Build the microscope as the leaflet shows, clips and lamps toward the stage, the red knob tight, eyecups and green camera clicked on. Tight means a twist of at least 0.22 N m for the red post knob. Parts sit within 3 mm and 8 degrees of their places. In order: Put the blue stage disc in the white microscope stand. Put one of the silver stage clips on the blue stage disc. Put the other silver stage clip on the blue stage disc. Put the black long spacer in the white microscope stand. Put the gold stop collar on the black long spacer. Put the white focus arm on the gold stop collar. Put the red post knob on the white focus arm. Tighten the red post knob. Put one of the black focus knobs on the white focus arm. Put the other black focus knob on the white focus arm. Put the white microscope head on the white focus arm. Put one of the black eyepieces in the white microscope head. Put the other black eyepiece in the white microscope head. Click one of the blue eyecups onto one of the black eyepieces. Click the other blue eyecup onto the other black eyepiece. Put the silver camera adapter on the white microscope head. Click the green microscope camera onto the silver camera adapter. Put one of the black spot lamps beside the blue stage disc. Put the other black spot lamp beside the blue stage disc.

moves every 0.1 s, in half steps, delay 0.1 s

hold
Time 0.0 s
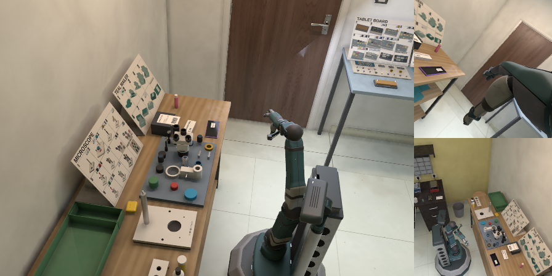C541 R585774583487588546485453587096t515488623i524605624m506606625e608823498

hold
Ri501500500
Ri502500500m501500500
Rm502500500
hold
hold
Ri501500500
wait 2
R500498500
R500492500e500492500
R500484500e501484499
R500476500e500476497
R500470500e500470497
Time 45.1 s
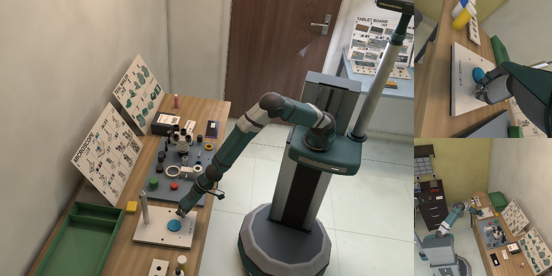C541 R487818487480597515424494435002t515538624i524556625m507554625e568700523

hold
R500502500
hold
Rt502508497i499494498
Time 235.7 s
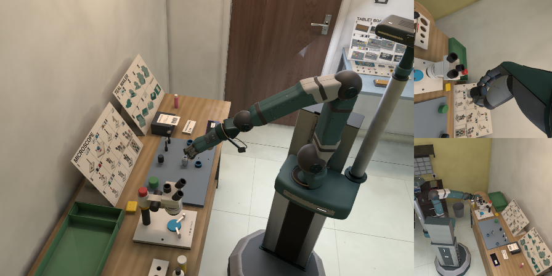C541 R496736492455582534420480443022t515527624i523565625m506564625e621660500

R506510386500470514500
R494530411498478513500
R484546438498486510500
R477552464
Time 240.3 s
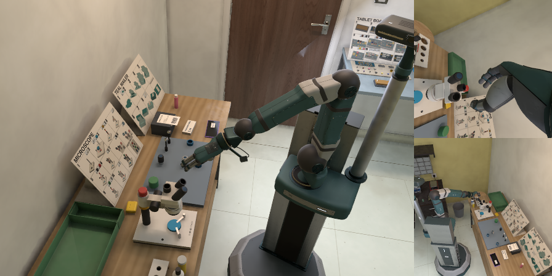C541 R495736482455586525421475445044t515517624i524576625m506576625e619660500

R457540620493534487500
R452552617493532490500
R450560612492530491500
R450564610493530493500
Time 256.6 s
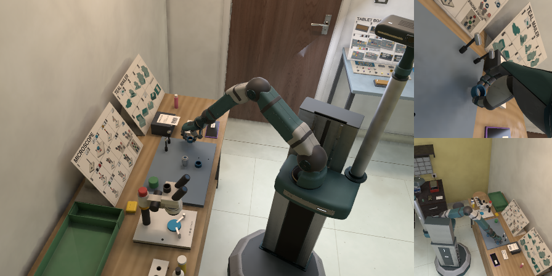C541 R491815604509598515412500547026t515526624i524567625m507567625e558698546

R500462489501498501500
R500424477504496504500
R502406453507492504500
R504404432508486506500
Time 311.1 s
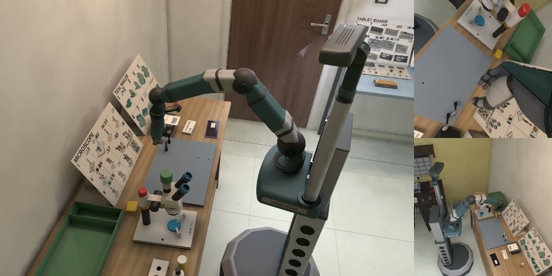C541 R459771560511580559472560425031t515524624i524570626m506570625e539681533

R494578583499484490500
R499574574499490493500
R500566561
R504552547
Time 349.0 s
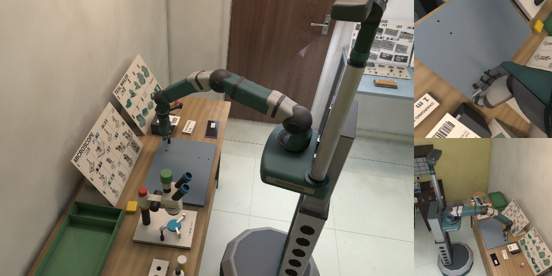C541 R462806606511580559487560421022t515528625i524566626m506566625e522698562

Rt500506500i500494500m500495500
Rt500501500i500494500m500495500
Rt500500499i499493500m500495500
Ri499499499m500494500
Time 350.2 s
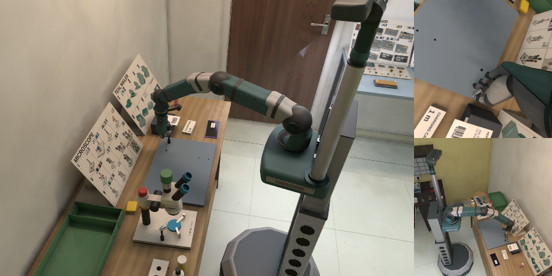C541 R462805606530580552461560431010t514533625i524558626m507559626e522702563

R497502503501570501500t501511497m500496498
R496500504501570501500i499493498
R497500506500568500500t502510497i499494498
R498500507500568500500t502511497i499493498m499495498
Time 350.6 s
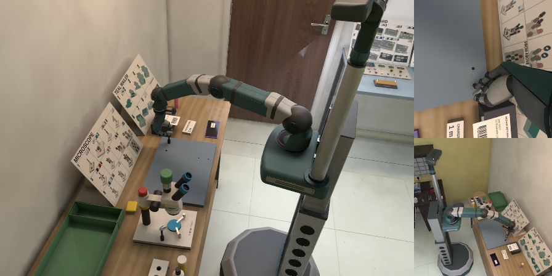C541 R462805606553580529430560461010t514533625i524558626m507559625e522708564

R500500506500570500500t502512497
R499500504500570500500i498493497
R500500506500570500500
R503502506500568500500
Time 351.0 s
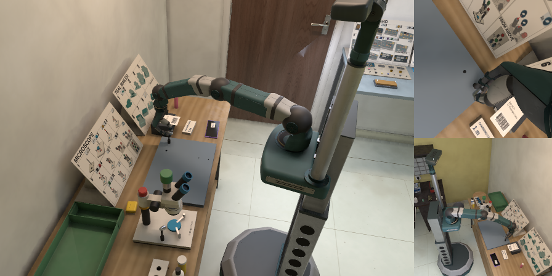C541 R462805606560580495421561507010t514533625i525558626m506558625e523712567

R503500506501568501500
R501500504501566501500t502513496
R500500503500562500500
R501500501500548500500
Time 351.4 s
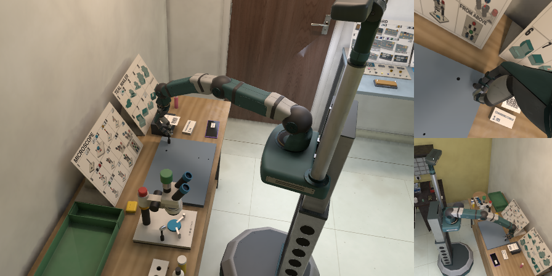C541 R463805606552580469431560541010t514533625i524558626m506558625e524710568

R503500503500532500500
R501500501500516500500t501509497i499494498m500497498
hold
Rt501509498
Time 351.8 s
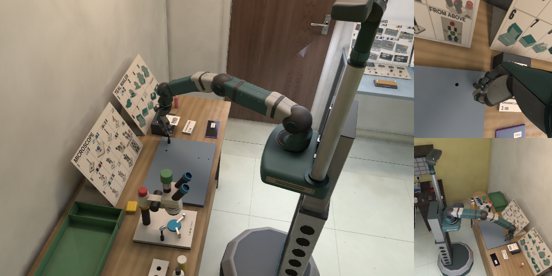C541 R463805606542580456445561557010t514533625i525558626m506558625e525708569

Rm500497499
Rt501507499i499495499m500498500
R499500501t500502500i499498500m500499500
Rt500499500i500501500m500501500
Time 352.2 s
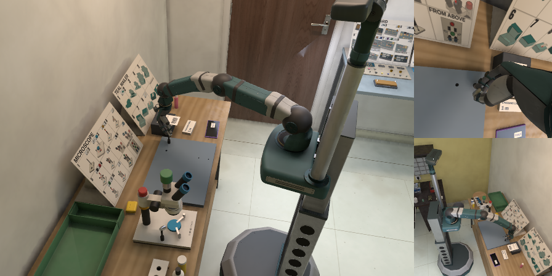C541 R463805606542580456445561557010t514533625i525558626m506558625e525708569

Rt500497499i500503499m500503499
R499496501t500495499i500506499m500505499
R493484507t501490499i500512499m500511500
R487472515t501493500i499509500m500509501
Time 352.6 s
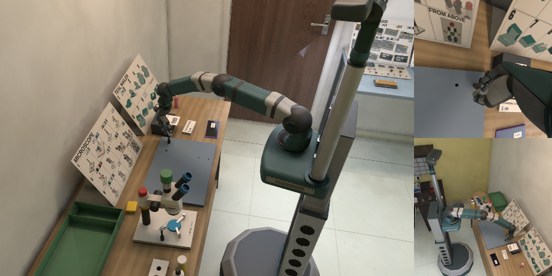C541 R462805606542580457445560557019t514528624i525563625m506562624e525709569

R487468515t501497500
R489470511
R493476507
R497484503
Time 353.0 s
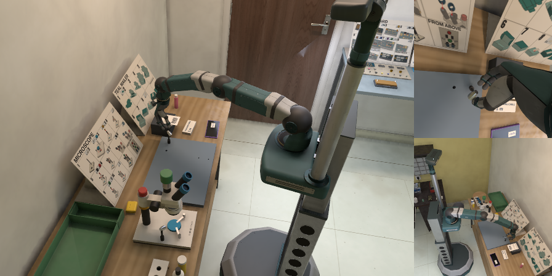C541 R459799609542580457445560557031t515523624i524570625m506570625e525711570

hold
hold
hold
Rt500499500i500502500m500499500
Rt500492501i499511502m500491494
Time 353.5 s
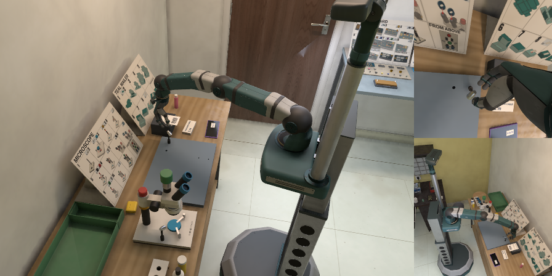C541 R459797609542580457445560557031t515523624i524570625m506570625e525711570

Rt500479502i497522502m499478478
Rt500473500i493528499m499478463
Rt500476498i493522497m501485460
Rt500483497i494513497m501495473
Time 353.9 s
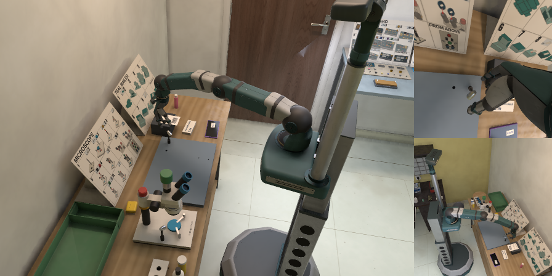C541 R459797609542580457445560557056t515501626i519597626m505546594e525711570

Rm501498490
Ri499502499m500500496
hold
R506484503500490500500t500511501i500487501
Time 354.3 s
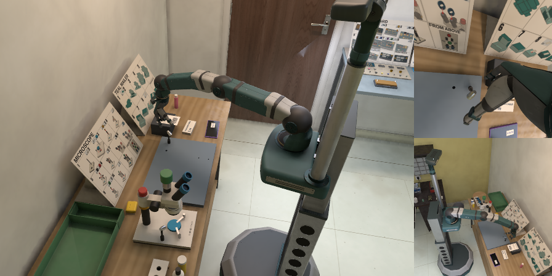C541 R459797609542580457445560557070t515488623i515603625m506543576e525711570

R513456507501472501500m500500499
R524430510501448501500t500514501i500489500
R537414509503424503500t500512500i500491499
R544416505504414501500t500512500i500489500
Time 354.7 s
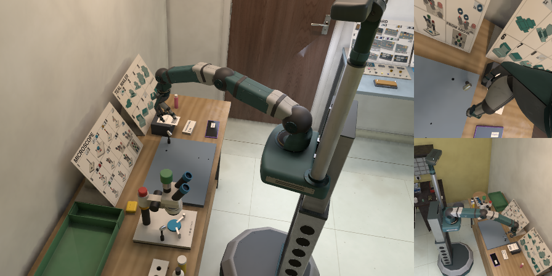C541 R463786612552581471430559539049t515502625i515589626m506543574e526701570

R545428501503416500500t500512500i500488500
R544448496503416500500t500511500i500495500
R544466494504414499500t500509500i500495500
R545484489504412499500t500501500i500495500
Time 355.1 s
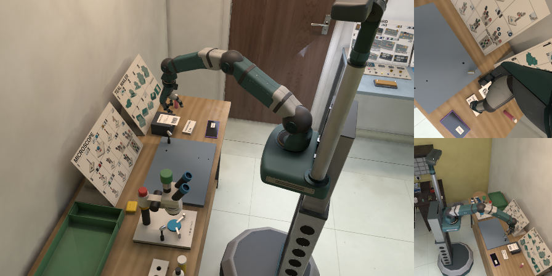C541 R473772613557582511419558490029t515516625i515578625m506543574e532680567

R546504484504410499500t501509499i502485498m500500498
R540522478504408499500t500503499i500496499m501500500
R531536475506408497500t501514498i501489498m500500498
R522546473506406497500t500497500i499506501m500500501
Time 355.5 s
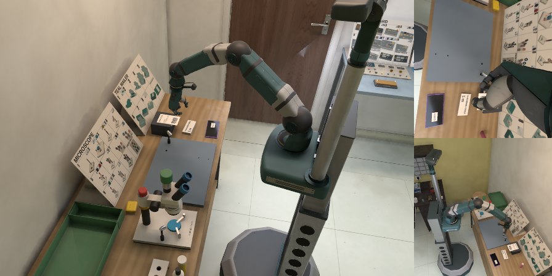C541 R482774611536580548443559443018t515523624i516568624m507543573e537668562

R515552472504406496500
R502550473503406494500i499508501
R489546474503406494500
R476542476502410493500
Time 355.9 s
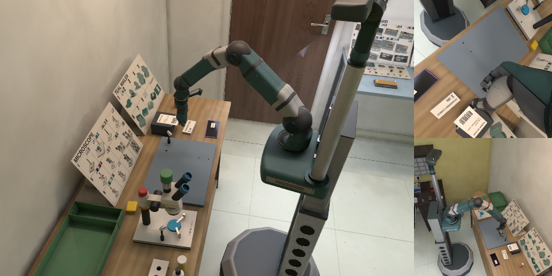C541 R481786605492578562503563422023t515520624i515573625m506543574e536667559

R471538478500414494500
R466532483500422494500
R466528488497434494500
R468526495499450496500
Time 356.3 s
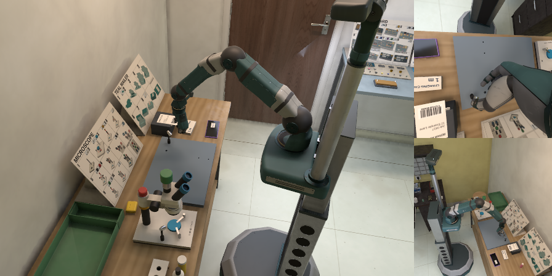C541 R473794600462579548549561437024t515520624i515574625m506543574e531673559

R472528502499466499500
R479526507500482500500
R486522508500494500500
R493512504
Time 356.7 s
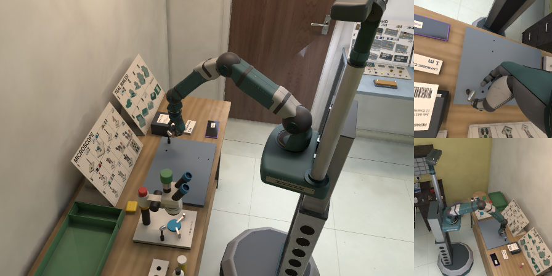C541 R468799601456580540559560446024t515520624i515574625m506543574e528679559

R497504503
hold
hold
hold
R493516507500502500500
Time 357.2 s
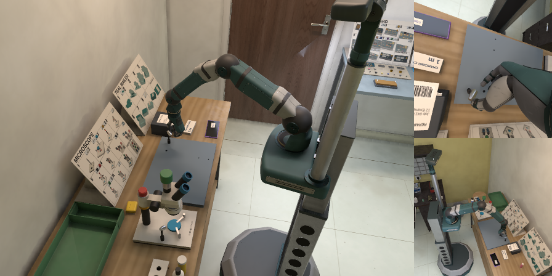C541 R467800601456580540559560446024t515520624i515574625m506543574e527681560

R484530515
R483530517500502500500
R487522513500502500500
hold
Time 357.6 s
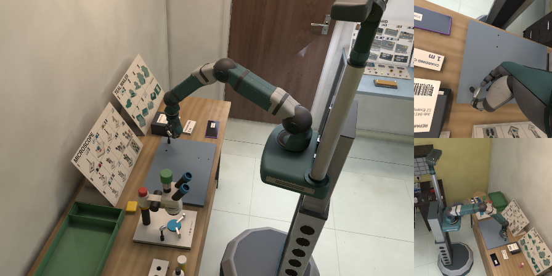C541 R465805604456580541559560445024t515520624i515574625m506543574e526687562

R500502500
R500500500
hold
Rt500505500i500495500
hold
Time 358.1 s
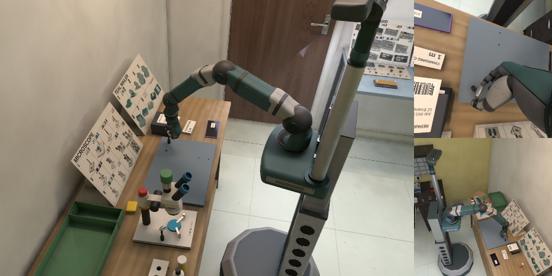C541 R464806604457580541558560445024t515520624i515574625m506543574e525689562

Ri500495500
Rt500503500i500495500
Rt500503500i500495500
Ri500495500
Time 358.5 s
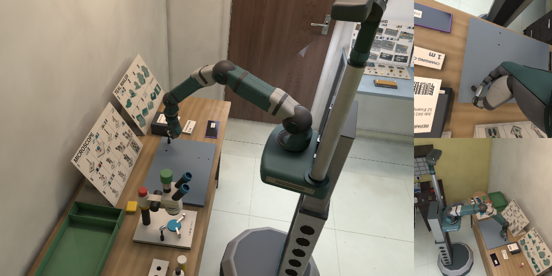C541 R464806604457580541558560445016t516525624i515568625m506543574e525689562

Rt499500500i500499500
Rt500504499i501495498m500500499
R499500499500506500500t500508498i501492497m500500497
R494500497500532500500t501510498i501491497
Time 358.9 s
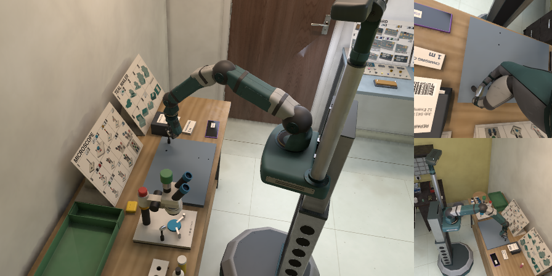C541 R464806604457580541558560445014t515525624i516566625m506543574e525689562

R490500496500560500500m500500497
R489502494500574500500m500500497
R487500496500578500500i501491498m500500497
R489500497500578500500m500500497
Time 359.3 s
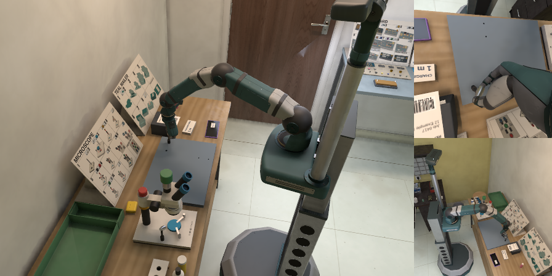C541 R463806604475580555533560427013t515526624i516565625m506544570e523692561

R489500500500576500500
R487500501500574500500m500500497
R489502503500570500500
R491500503501554501500m500500497
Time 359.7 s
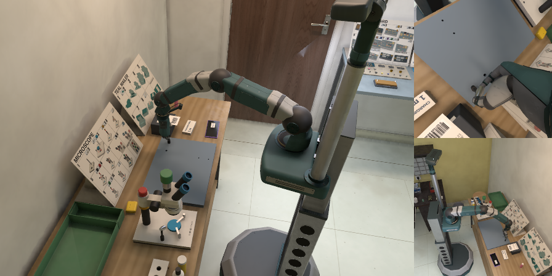C541 R462806604510580559488560421013t515526624i515565625m507544567e522698561

R496500501501536501500
R499500501500518500500
Rm500501499
hold
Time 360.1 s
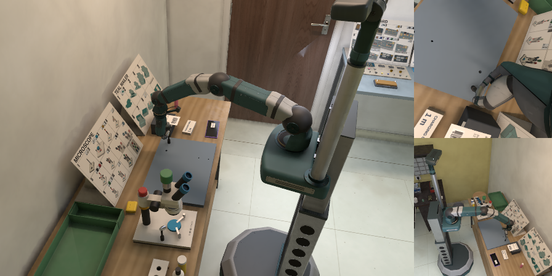C541 R461806604527580554465560428013t515526624i515565625m507544564e521702561

hold
Rt501505499i501496499
Rt500499500i500499500m500499500
R499498499t500498500i500502500
R497496497t500496500i500504500
R495482489500498500500t500494500i500507500m500500503
R492470480500496500500t500496500i500507500m500500506
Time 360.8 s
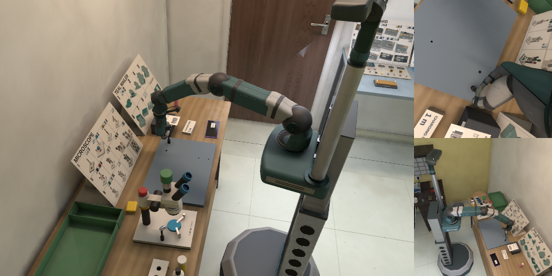C541 R461806604527580554465560428016t515524624i515567625m507544563e521702561

R492472480500496500500m500501507
R493480484m500500506
R496490493500498500500m500500505
hold
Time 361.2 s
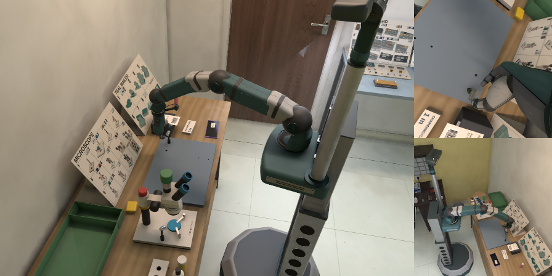C541 R459800600525580555467560427024t515520624i515574625m507544571e521697559

hold
R503480483504524507500t500505500i500496500m500500501
R505460468507548516500
R515458466505566523500i500496500
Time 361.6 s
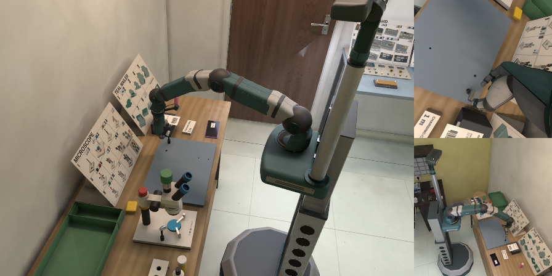C541 R459798598527580554461560430023t515521624i515573625m507544574e521693558

R523470475504578527500t500501500
R529482483500582531500t501510498i501490498m500500498
R534490489497582531500t500504499i500496499m499500500
R538498496492582532500t500513497i501488497m500500498
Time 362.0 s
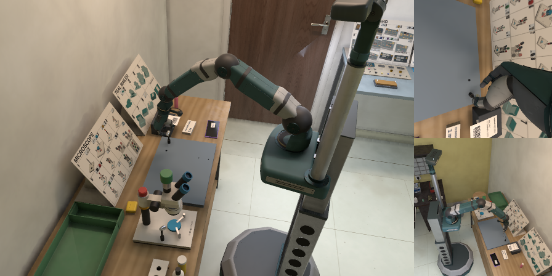C541 R464792592536585538420549466014t516526624i516567625m507544574e527676555

R544508505491582534500t499500500i500500501m500500501
R546516513490580535500t501506499i501494499m500500498
R545524520487578538500t500492502i499508502m500500502
R539530526485576539500
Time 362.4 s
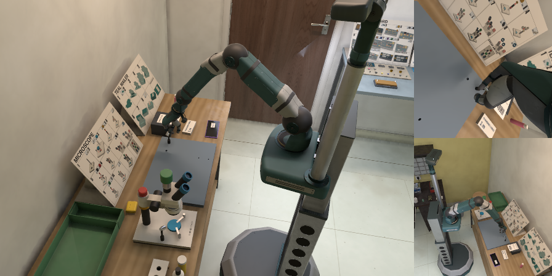C541 R473793592528595510405525520004t515533622i516561624m506543573e534667556

R531534532484576541500
R519536534482574545500
R509538536481570549500
R498538535481566552500
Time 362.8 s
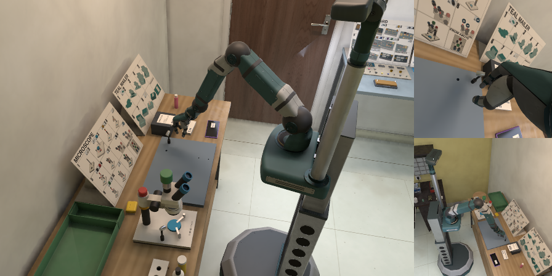C541 R478802598491599489432502573014t515527624i515568625m506544574e536671564

R491538534481560552500
R485536531481550549500
R483534525482540545500
R480534519485530537500
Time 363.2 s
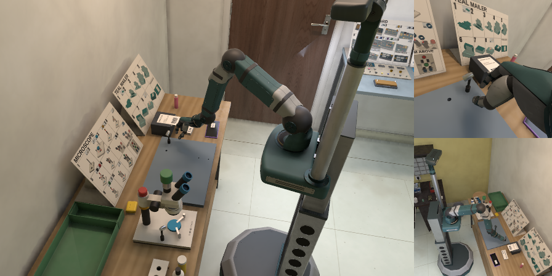C541 R475808604454588486465497594014t515526624i515568625m506544574e533681569

R479532515488522528500
R481524510493512518500
R487514504497504508500
hold
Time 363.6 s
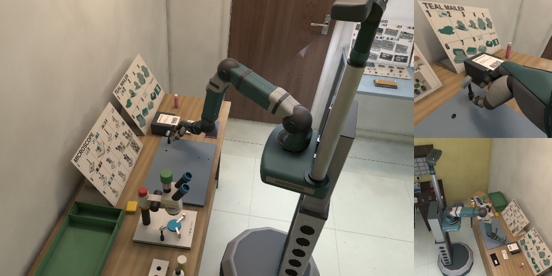C541 R470814607434574488482500598014t515526624i515568625m506544574e530692571

R500502500
hold
hold
R487514498
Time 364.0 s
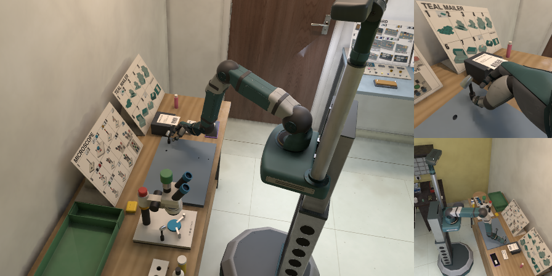C541 R469815607433573488482500598014t515526624i515568625m506544574e530694571

R476528495500496500500
R473528495
R482520495500498500500
R492510497
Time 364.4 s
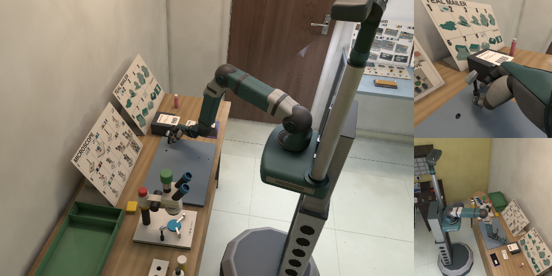C541 R465820607433573487481500598014t515526624i515568625m506544574e528699571

hold
hold
Rt500505500i500495500
hold
Ri500495500
